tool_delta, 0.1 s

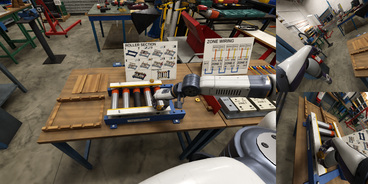R 115 520 382, 0 100 -1, -88 1 48, 22, tips 14 28 124, 24 66 125, 6 65 125, -10 43 56, -22 42 51. L -530 171 88, -19 91 38, 41 42 -81, 96, tips 15 12 123, 21 -106 124, 4 -106 125, -13 -107 122, -28 -104 102. Base. Camera 656, 0 72 69, 100 0 0

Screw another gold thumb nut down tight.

R499501501499499537485t502516495i499491497m501493498r500500501l500500500 L500500501 B500500500
